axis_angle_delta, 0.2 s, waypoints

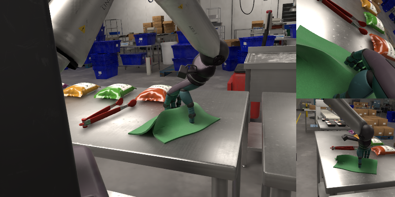R 328 -410 18, 1 0 -100, 92 39 1, 72, tips 15 1 124, 21 86 125, 4 89 126, -13 85 122, -28 87 109. Camera -332 -66 297, 90 -33 -27, -36 -93 -7

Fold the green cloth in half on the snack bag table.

position: -0.6 1.3 0.9; rotation: 0.01 0.05 1.00 0.9; gripper: 6.0; thumb: 0.1 0.9 0.0; index: 0.0 -0.2 0.0; middle: 0.0 -0.4 0.0; ring: 0.0 0.0 0.0; little: 0.0 0.0 0.0
